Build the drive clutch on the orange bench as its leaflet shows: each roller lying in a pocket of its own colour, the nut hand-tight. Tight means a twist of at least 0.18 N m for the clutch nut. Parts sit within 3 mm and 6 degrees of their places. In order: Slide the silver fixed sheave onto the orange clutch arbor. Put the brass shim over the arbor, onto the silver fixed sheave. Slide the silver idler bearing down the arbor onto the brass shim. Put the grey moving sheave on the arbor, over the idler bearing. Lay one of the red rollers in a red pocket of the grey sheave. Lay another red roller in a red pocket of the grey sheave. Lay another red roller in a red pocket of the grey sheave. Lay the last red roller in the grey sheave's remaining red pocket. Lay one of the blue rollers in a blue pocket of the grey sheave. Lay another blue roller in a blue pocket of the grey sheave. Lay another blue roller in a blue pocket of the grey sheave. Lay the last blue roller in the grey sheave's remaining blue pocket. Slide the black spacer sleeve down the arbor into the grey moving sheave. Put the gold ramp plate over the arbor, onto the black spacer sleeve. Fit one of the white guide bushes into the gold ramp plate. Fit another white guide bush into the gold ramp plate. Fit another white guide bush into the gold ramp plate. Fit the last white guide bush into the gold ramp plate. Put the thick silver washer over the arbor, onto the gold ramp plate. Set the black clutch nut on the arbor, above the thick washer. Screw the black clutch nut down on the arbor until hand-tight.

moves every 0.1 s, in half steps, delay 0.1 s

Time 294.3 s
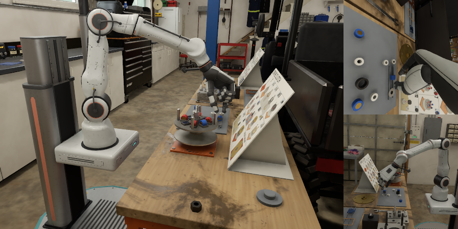C519 R552589530510588454579522557013t521542677i521591678m509561605r486557594l470555585e425496519

R499502494523470511500
R499502494523472511500
R499502494521472512500
R500504496521472512500
R502504495521470512500
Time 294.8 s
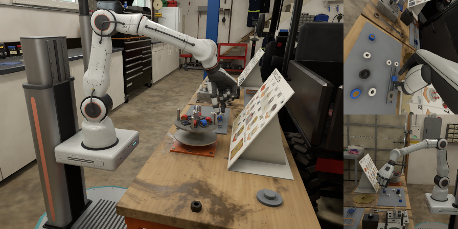C519 R552590530510596475556515582013t521542677i521591678m509561605r486557594l470555585e432497517

R502502495521470512500
R502502495521472512500
R500504496519474513500
R500504496517476512500
R500502496513482509500
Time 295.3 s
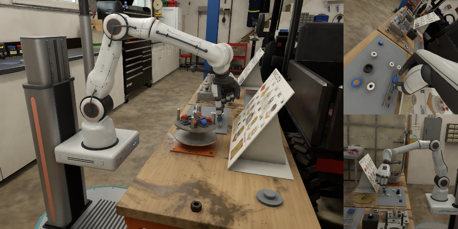C519 R553590529504600495530503595013t521542677i521591678m509561605r486557594l470555585e445501513

R498502496510488507500
hold
hold
hold
hold
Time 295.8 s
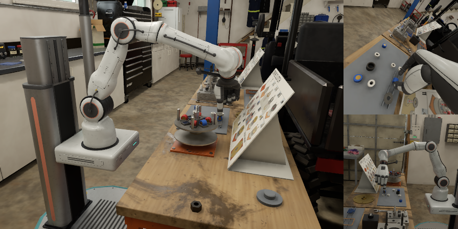C519 R553591529500600502521498598013t521542677i521591678m509561605r486557594l470555585e452504511

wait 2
R497502499
R496506500
R495510498
R495510498
R495512498
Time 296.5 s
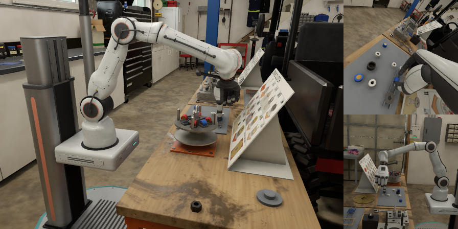C519 R553593529500600502521498598013t521542677i521591678m509561605r486557594l470555585e452504511

R495512498
R495510498500498500500
R497506499
R497502499
hold
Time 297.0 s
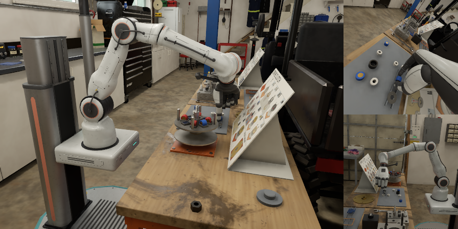C519 R552596528500600502520498598013t521542677i521591678m509561605r486557594l470555585e453505511

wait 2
Rt500506500i501494500
hold
Rt500506500i501494500
Rt500506500i500494500
Rt500502500i500494500
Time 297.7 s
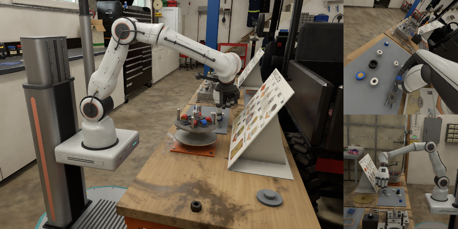C519 R552596528500600502520498598005t521548677i522585679m509562606r486557594l470555585e453505511

Rt500504499i500496499m500500499r500500499
Rt501508497i501492497m500500496r500501497l500501497
Rt501514495i502489495m500499495r500500496l501500496
Rm500500495r500500496l501501496
Rt501514496i502487496m500500495r500500496l501501496
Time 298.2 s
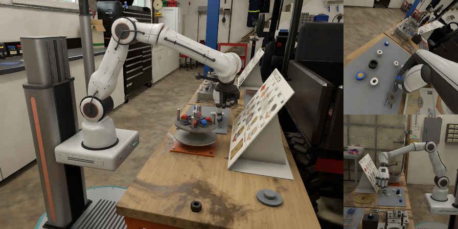C519 R552596528500600502520498598002t521549677i522583678m509562602r486558591l470556582e453505511

Rm500500495r500500496l501501496
Rm500500496r500501496
Rm500500496r500501496l500501497
Rm500500496r500501496l500500497
Rm500500496r500501496l500501497
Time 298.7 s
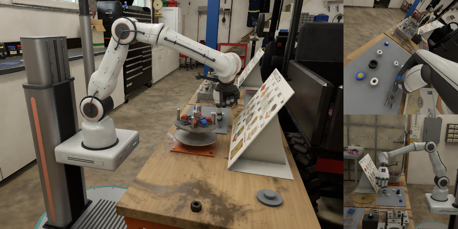C519 R552596528500600502520498598002t521549676i522583678m509562596r486558585l470557577e453505511

R497486499m500500496r499501497l500501497
R498466501
R497450497499504498500m500501497r499502498l499501498
R495446494497512499500
R494454487495522498500
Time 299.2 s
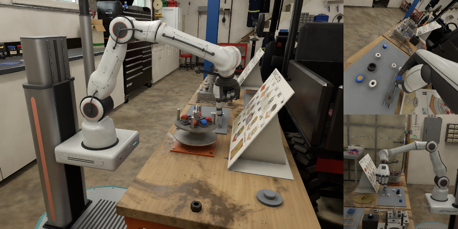C519 R552590528500600502521498598002t521549676i522583678m509563590r486559581l469559573e450504511

R492468484493530499500
R491476485490534498500
R491480485488534499500
R491480485488534497500
R491480485489534496500
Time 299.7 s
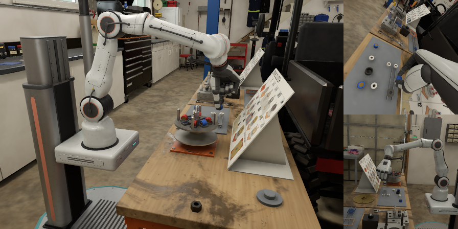C519 R550581524500600493550506587003t521549676i522583678m509563589r485560580l468559572e438499514

R491478485489536496500
R491480485488536499500
R489480485488534499500
R490480483488534497500
R490480483488534497500
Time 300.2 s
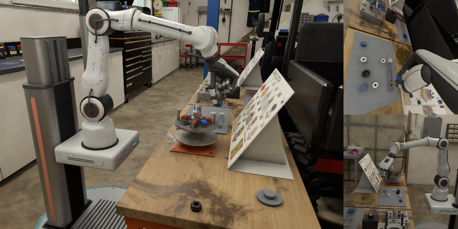C519 R548576520498599484576512564003t521549676i522583678m509563589r485560580l468559572e426497516

R491480485488534497500
R492482484488534499500
R492482484490534498500
R492480484488534499500
R492480484488534499500
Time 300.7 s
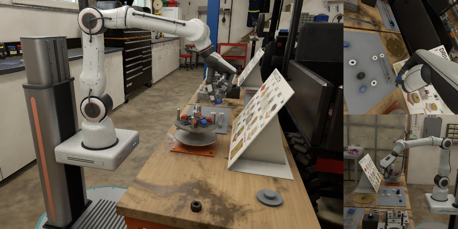C519 R546572516493597477592515537003t521549676i522583678m509563589r485560580l468559572e419496518

R494480483488534499500
R494482483488534499500
R492484484487534500500
R492484482487536500500
R493482481487536500500
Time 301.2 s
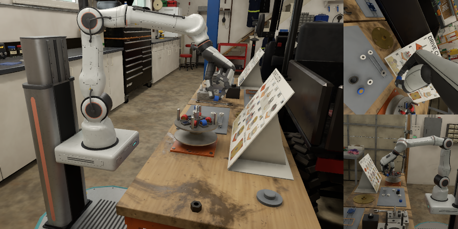C519 R544567511485595471599515501003t521549676i522583678m509563589r485560580l468559572e417496518

R493482481487534500500
R493482481488534499500
R494484477489534501500
R491490467487534501500
R487496458487536501500
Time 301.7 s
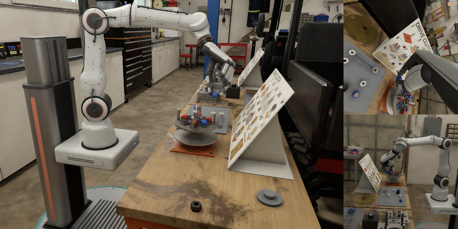C519 R542562505477592468594512467003t521549676i522583678m509563589r485560580l468559572e421496519

R486498451489536501500
R487500449487536501500
R486500447487536501500
R487500449487534501500
R488498446489534501500
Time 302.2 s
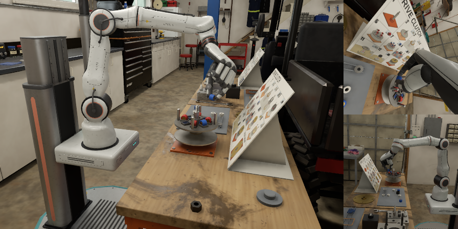C519 R539562492468589469577506437003t521549676i522583678m509563589r485560580l468559572e428497519

R488498446489536501500
R486502447488534503500
R485506449488532503500
R487522462492526502500
R489544476495516503500
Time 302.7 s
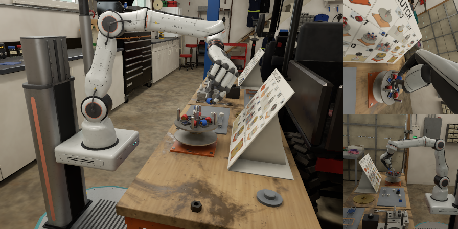C519 R536562479459587473554499416003t521549676i522583678m509563589r485560580l468559572e437499519

R490554487
R491546495498500501500
R495528498
hold
R497500499
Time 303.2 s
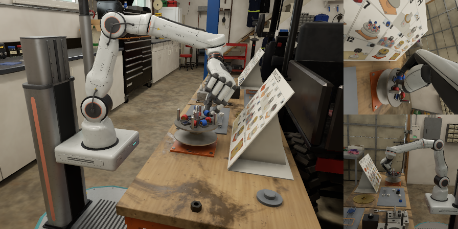C519 R535573477457586473550498414003t521549676i522583678m509563589r485560580l468559572e440499518

hold
hold
hold
R497502499
R497504499
R497504499
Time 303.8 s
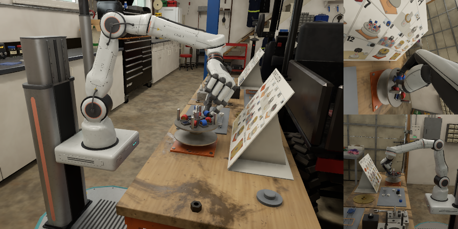C519 R534574476457586473550498414003t521549676i522583678m509563589r485560580l468559572e439499518

R497504499
R497504497
hold
R499502498
R498504501
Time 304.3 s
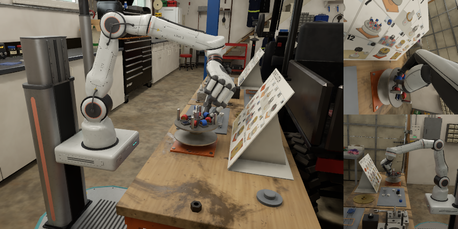C519 R534575476457586473550498414003t521549676i522583678m509563589r485560580l468559572e439499518

R497504499
hold
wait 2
Rt501507498i501493498
Rt500501500i500499500
Rt500499500i500501500
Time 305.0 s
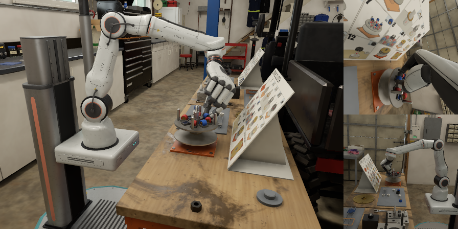C519 R534576476457586473550498414003t521549676i522583678m509563589r485560580l468559572e440499518

Rt500498500i500502500
Rt500498500i500502500
Rt500498500i499503500
Rt500497500i499503500
Rt500498500m500500503r500498506l500499502
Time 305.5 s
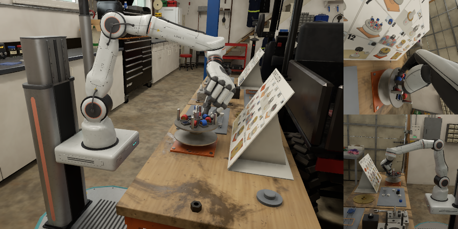C519 R534576476457586473550498414008t521546677i522586679m509563589r485560580l468559572e440499518

Rt501499500m500498510r500498505l501497507
Rm500499508r501496507l501498505
Rr500499507l502498508
Rm500498505
Rm499498506r500501505l501499505
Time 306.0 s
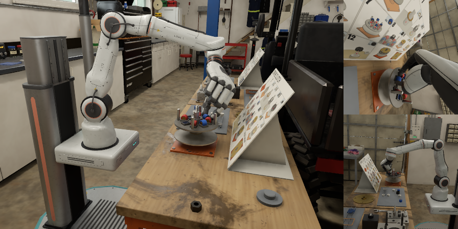C519 R534576476457586473550498414010t521544677i522589679m509562597r486557589l469556580e440499518

Rr500500503
Rm500501503l500500502
R501494502r500500501
R505484506m500502502
R508468507
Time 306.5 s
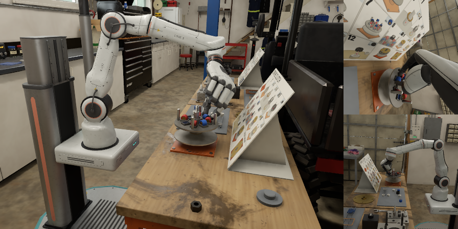C519 R534575477457586473550498414009t521544677i522589679m509560604r486557593l470555584e440499518

R509454505
R508444503
R504442505
R502448504
R501464502
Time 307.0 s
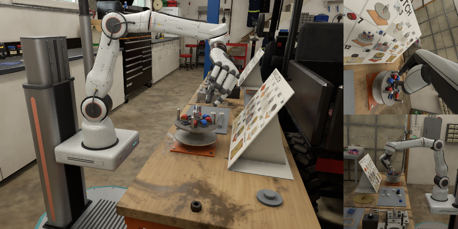C519 R537562478458586473550498414010t521544677i522589679m509562605r486557593l470555584e440500519

R500482500
hold
hold
hold
R494496516504502494500t500497500i500503500
R489496538509502485500
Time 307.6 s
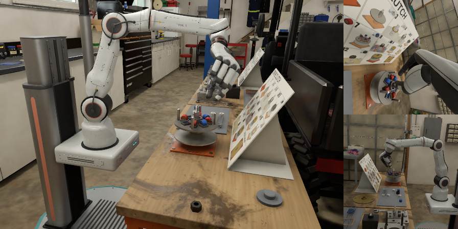C519 R537559478457586473550498414010t521544677i522589679m509562605r486557593l470555584e441500519

R482496561511502477500
R479500578515504471500
R479500583516504468500
R477504579518504467500
R473516570519504469500
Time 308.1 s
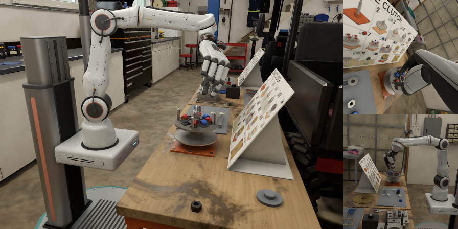C519 R535559494474595482548497412014t521541677i522591679m509562605r486557593l470555584e427497519

R469530556519504469500
R467542548521504468500
R464548541521504468500
R465552538519504469500
R465554538519504469500
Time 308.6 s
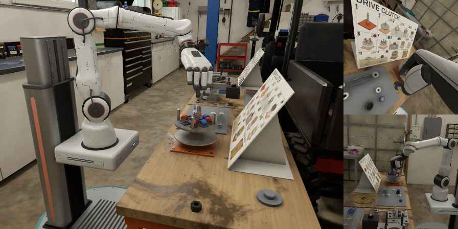C519 R528568513506600500543497410014t521541677i522591679m509562605r486557593l470555584e406496516

R465554538519504469500
R466556536517504470500
R477560526512502479500
R487562515508502490500
R495550504
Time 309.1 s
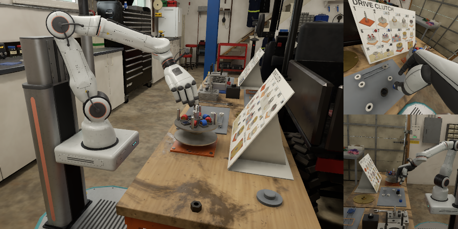C519 R521583523533593513540499408014t521541677i522591679m509562605r486557593l470555584e390500509

R496536502
R499518498
R499504498
hold
hold
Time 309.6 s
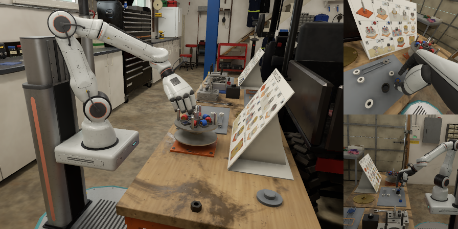C519 R521591524534593515539500408014t521541677i522591679m509562605r486557593l470555584e391499509

R500502500
R502506499499498498500
R502512499
R501514497
R499516498
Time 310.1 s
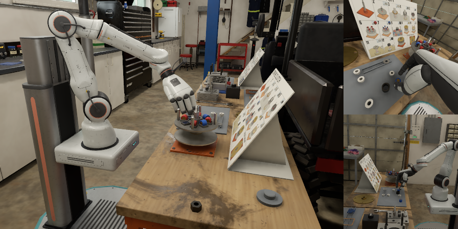C519 R521593524535593515540500408014t521541677i522591679m509562605r486557593l470555584e391499509

R499516498
R499514498
R500510500
R500508500
R499506498
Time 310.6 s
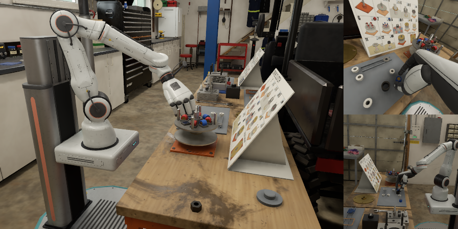C519 R521597524535593515540500408014t521541677i522591679m509562605r486557593l470555584e393499510

hold
hold
hold
R500500500t500506500i500493500
hold
Rt500506500i501492500
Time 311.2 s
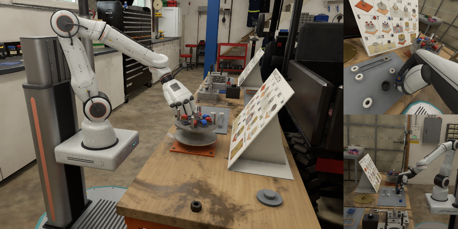C519 R521598524535593515540500408013t521542677i522590679m509562605r486557593l470555584e394499510

Rt500502499i501496499
Rt500506498i501492497m500500499r500500499l501500499
Rt501511497i502488496m500499495r500500496l501501496
Rt501514496i502487496
Rm500500495r500500496l501501496
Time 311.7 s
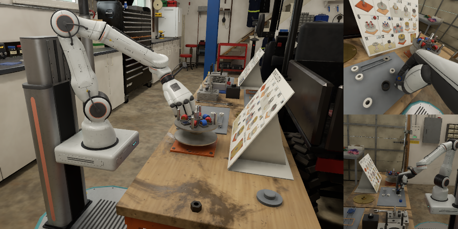C519 R521598524535593515540500408007t521545677i523584678m509561602r486557591l470556582e394499510

Rt501514496m500500495r500500496l501501497
Rr500500496l501501497
Rm500500496r500501496l500501497
Rm500500496r500501496l500500497
Rm500500496r500501496l500500497
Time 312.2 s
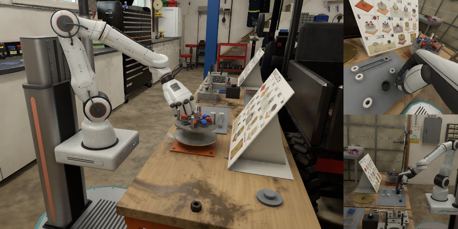C519 R521598524535593515540500408006t521546676i523584678m509562596r486558585l470557577e394499510

Rm500500496r500501496l500501497
hold
R499488498t502513497m500501497r499502498l500501498
R499470498
R504460500497498503500m500502498r499502498l500501499
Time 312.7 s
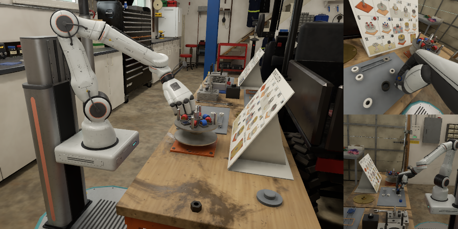C519 R521596524535593515540500408006t522546677i523584678m509562590r486559580l469559573e393499510

R512462503491492509500
R521476508483488515500
R527490510480484518500
R531498510478482519500
R530498508476484520500
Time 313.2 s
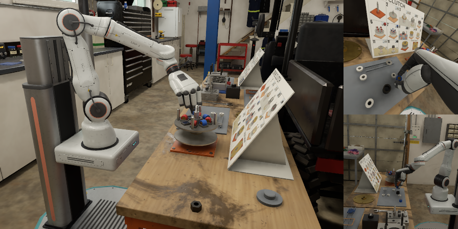C519 R525590525522597505549493413007t522546677i523584678m509564589r486561579l469560572e398497511

R528498509476484520500
R529498511478482519500
R528500509478482519500
R528500509478482519500
R528500509477482517500
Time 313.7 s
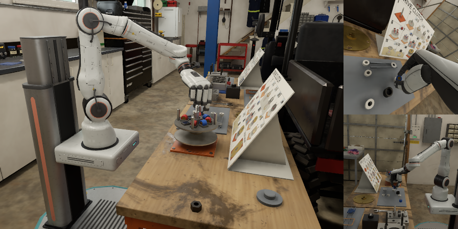C519 R532590527503599485565486425007t522546677i523584678m509564589r486561579l469560572e415496518

R527500510477484517500
R527500512478484519500
R529502511478482519500
R528502509478482519500
R527500510478484519500
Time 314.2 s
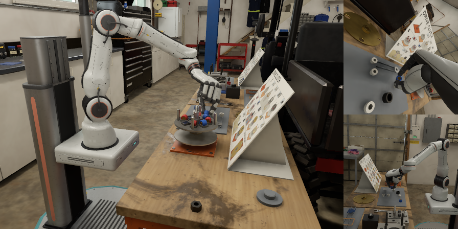C519 R539590529490593464579485440007t522546677i523584678m509564589r486561579l469560572e429497525

R525500511478484519500
R524502509478482519500
R526502508478482519500
R526502508478482519500
R524502509478482519500
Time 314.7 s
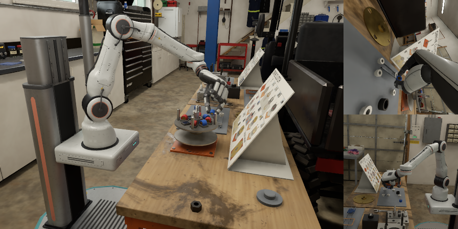C519 R546590530480579442589490456007t522546677i523584678m509564589r486561579l469560572e441501532

R522502510477482517500
R522502510477484517500
R524504509478484519500
R521508508482484517500
R516514506484486514500
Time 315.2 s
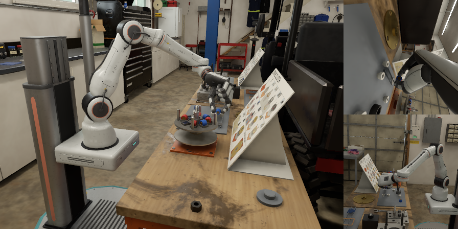C519 R552591532478561424596500472007t522546677i523584678m509564589r486561579l469560572e451506539

R510520502488490508500
R504526500
R499520498
R497510499
hold
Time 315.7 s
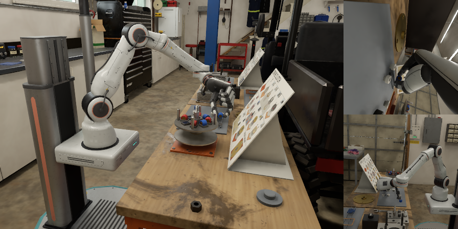C519 R555596532479554419597503477007t522546677i523584678m509564589r486561579l469560572e456509542

hold
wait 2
R499502498
R497506499
R497508499
R497506499
